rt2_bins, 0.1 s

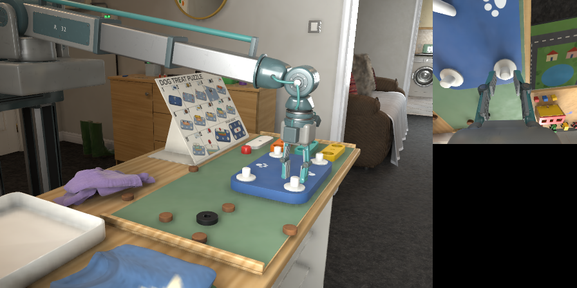R 913 22 71, 0 1 -100, 98 -17 0, 35. Camera 1121 -847 389, -42 87 -27, 90 44 1

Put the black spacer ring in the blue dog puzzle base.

0 119 114 132 128 128 128 89
